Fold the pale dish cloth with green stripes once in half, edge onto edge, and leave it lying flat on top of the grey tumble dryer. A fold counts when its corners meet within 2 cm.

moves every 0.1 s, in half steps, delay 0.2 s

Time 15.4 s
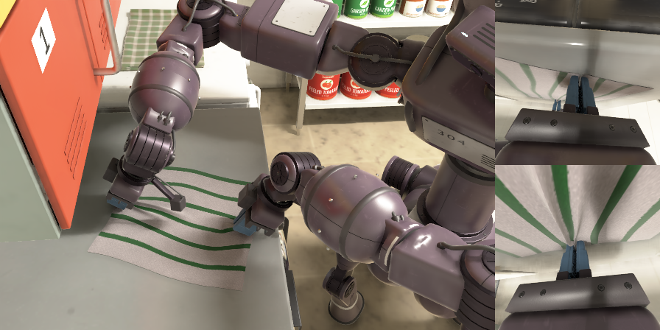C545 R440682405453588508483500401003e480626485 L504684390451587503494500400003e582627325

R502460523502502499500 L503460520501504497500
R505436543501504504500 L506438536500508500500
R508430563502506506500 L511432554501512502500
R510436575504508505500 L513436566503512501495
R510442581504508505500 L512442570503512501500
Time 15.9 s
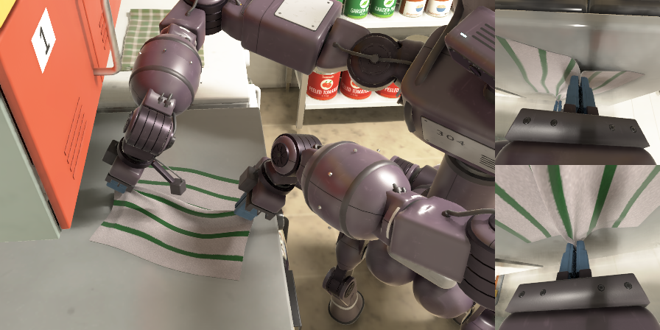C545 R441673412452587509481500402003e482620489 L505675395452588505490500400003e581615328

R510442588505508507500 L512444576503512501500
R511442592505508507500 L513444578503514501500
R511444592505510507500 L511446579503514501500
R511448590505510507500e573426544 L510450575503514501500e487458547
R509450586505510507500 L508454571501514502500e493438553
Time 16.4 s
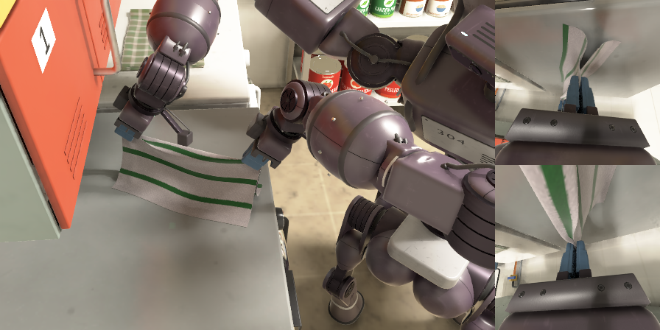C545 R444658433447584515475502403003e496598503 L508660414452587512479502402002e578607336

R508452571505508507500 L508454559501514502500e503426550
R505458549504508505500 L507458542503512501500e506444536
R501470527 L502470523502510499500
L499486509
hold
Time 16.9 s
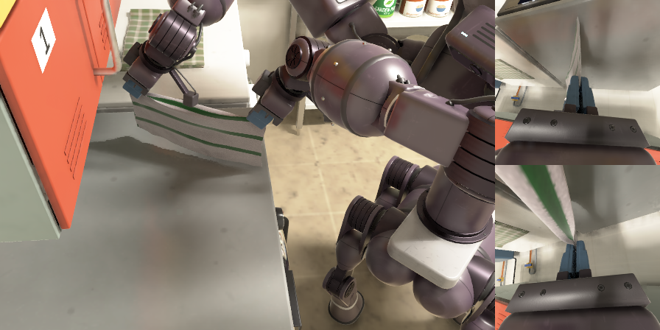C545 R446645451444580521467503406003e512583512 L510648429452586518468502405002e577593348

hold
R500500500501500502500
hold
hold
hold
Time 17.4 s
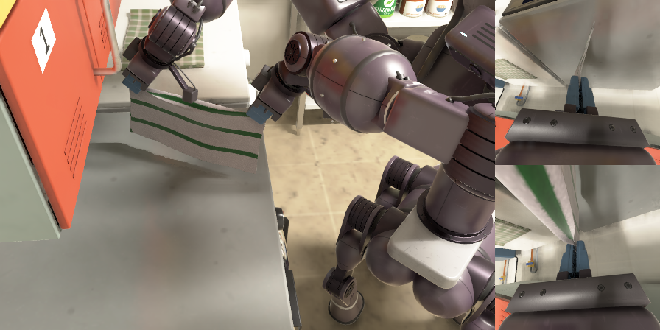C545 R446644452444580522467503406003e514582513 L509647429453586519467502406002e577592349

hold
R497502499
L499502498
L499502498
R498502501
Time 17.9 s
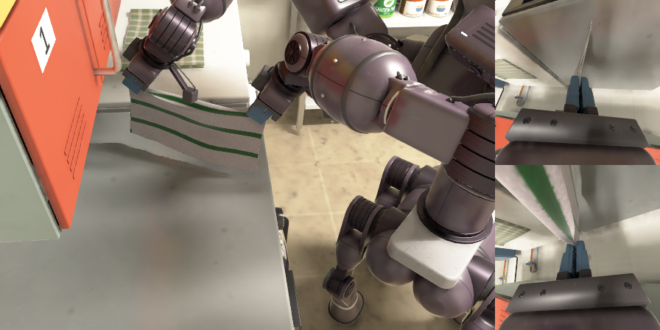C545 R446645451444580522467503406003e514582513 L509647429453586519467502406002e577592349

hold
hold
hold
hold
hold
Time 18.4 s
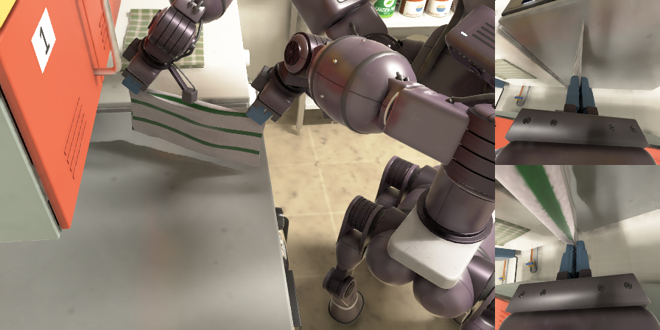C545 R446645451444580522467503406003e513582513 L509647429453586519467502406002e577592348

hold
hold
hold
hold
hold
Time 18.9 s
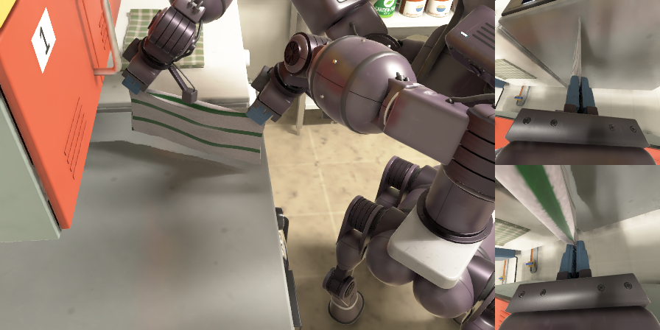C545 R446645451444580522467503406003e513582513 L509647429453586519467503406002e577592348

hold
hold
hold
hold
hold
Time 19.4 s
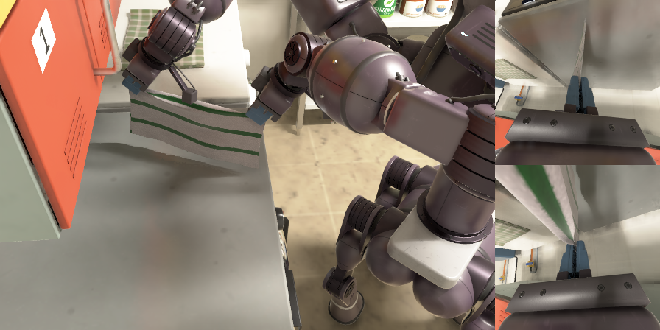C545 R446645451444580522467503406003e513582513 L509647429453586519467503406002e577592348

hold
hold
hold
hold
hold
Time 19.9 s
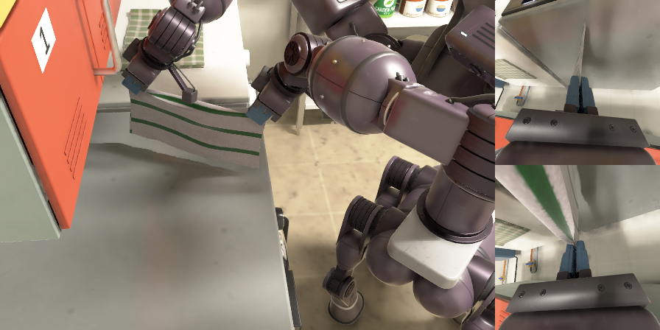C545 R446645451444580522467503406003e513582513 L509647429453586519467503406002e577592348

hold
hold
hold
hold
hold
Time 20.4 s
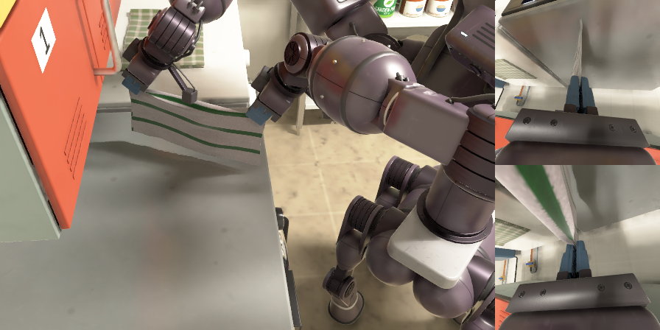C545 R446645451444580522467503406003e513582513 L509647429453586519467503406002e577592348

hold
hold
hold
hold
R497500486502500499500 L500498487502500499500
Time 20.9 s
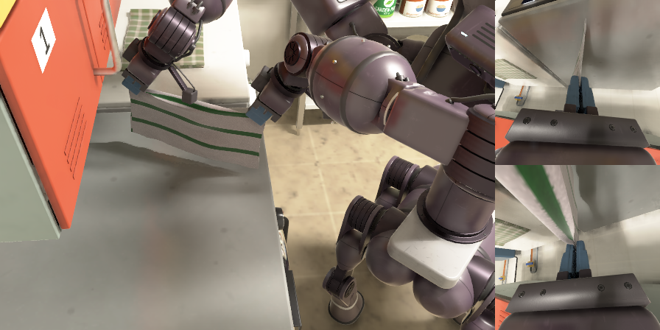C545 R446645451444580522467503406003e513582513 L509647429453586519467503406002e577592348

R493502469504500499500 L496500472506498500500
R487516452510500499500 L489512457510498499500
R482532445514498497500 L486530450513498495500
R479544440515496495500 L483540447514496493500
R480546437515496495500 L485546446517496494500
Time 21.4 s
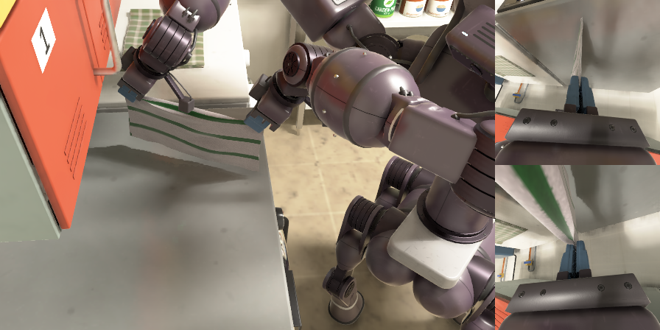C545 R444647445445580525467508406003e507586510 L508649423453585522468507406002e578594344

R482548438518496496500 L485546446517496494500
R481552441518496496500 L485550446517496494500
R480552439518496496500 L483550447516496497500
R480552439516496497500 L486550448516496497500
R482552438515496495500 L486550448515498495500e515550465
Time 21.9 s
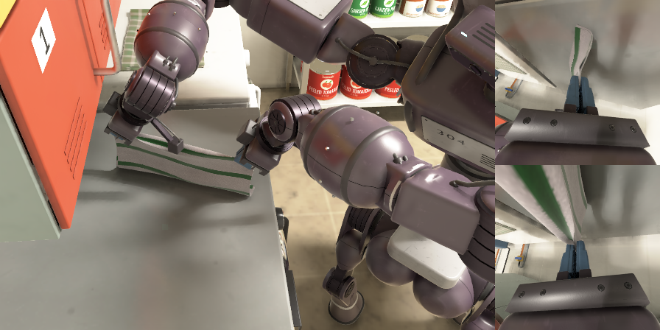C545 R439659429448578535471522407003e488608497 L504661409457584533472522407002e580608331

R481552441514496493500 L486550448515498495500
R480552439512498492500e475566428 L483550447513496495500
R480552439510498492500 L485548446511496496500
R482546443507498495500 L486544450509496495500
R484538450505498496500 L486536454
